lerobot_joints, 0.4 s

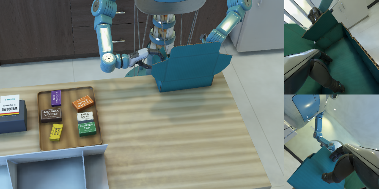R joints 36 24 -23 49 119 -92 -105, 455 -152 905, -3 77 -64, -3 64 77, 53, tips 15 13 124, 21 82 126, 4 80 125. L joints 41 15 -54 75 54 -55 -30, 479 13 816, 1 0 -100, -38 92 -1, 83, tips 15 2 125, 21 -97 126, 4 -95 125. Torso joints 369. Base. Camera 1846 -529 2222, -67 16 -73, 18 98 5
{"right_j1.pos": 36.1, "right_j2.pos": 23.6, "right_j3.pos": -22.5, "right_j4.pos": 48.7, "right_j5.pos": 118.8, "right_j6.pos": -91.9, "right_j7.pos": -104.9, "right_grip.pos": 55, "right_thumb_x.pos": 15.4, "right_thumb_y.pos": 13.4, "right_thumb_z.pos": 124.1, "right_index_x.pos": 21.4, "right_index_y.pos": 82.2, "right_index_z.pos": 126.0, "right_middle_x.pos": 4.1, "right_middle_y.pos": 80.5, "right_middle_z.pos": 125.0, "left_j1.pos": 41.1, "left_j2.pos": 14.9, "left_j3.pos": -53.8, "left_j4.pos": 75.1, "left_j5.pos": 54.2, "left_j6.pos": -55.1, "left_j7.pos": -29.7, "left_grip.pos": 86, "left_thumb_x.pos": 15.2, "left_thumb_y.pos": 1.9, "left_thumb_z.pos": 125.1, "left_index_x.pos": 21.1, "left_index_y.pos": -96.7, "left_index_z.pos": 126.1, "left_middle_x.pos": 4.2, "left_middle_y.pos": -95.0, "left_middle_z.pos": 124.5, "t1.pos": 368.7, "forward.pos": 0.0, "left.pos": 0.0, "turn_left.pos": 0.0}

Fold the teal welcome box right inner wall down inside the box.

{"right_j1.pos": 35.0, "right_j2.pos": 24.5, "right_j3.pos": -26.5, "right_j4.pos": 58.3, "right_j5.pos": 110.8, "right_j6.pos": -82.9, "right_j7.pos": -98.1, "right_grip.pos": 55, "right_thumb_x.pos": 14.9, "right_thumb_y.pos": 14.1, "right_thumb_z.pos": 124.4, "right_index_x.pos": 21.2, "right_index_y.pos": 80.3, "right_index_z.pos": 125.5, "right_middle_x.pos": 4.2, "right_middle_y.pos": 80.0, "right_middle_z.pos": 125.1, "left_j1.pos": 40.6, "left_j2.pos": 14.8, "left_j3.pos": -53.9, "left_j4.pos": 73.7, "left_j5.pos": 54.8, "left_j6.pos": -54.4, "left_j7.pos": -31.1, "left_grip.pos": 90, "left_thumb_x.pos": 15.2, "left_thumb_y.pos": 3.9, "left_thumb_z.pos": 125.2, "left_index_x.pos": 21.1, "left_index_y.pos": -97.7, "left_index_z.pos": 126.1, "left_middle_x.pos": 4.1, "left_middle_y.pos": -97.9, "left_middle_z.pos": 125.0, "t1.pos": 368.2, "forward.pos": 0.0, "left.pos": 0.0, "turn_left.pos": 0.0}
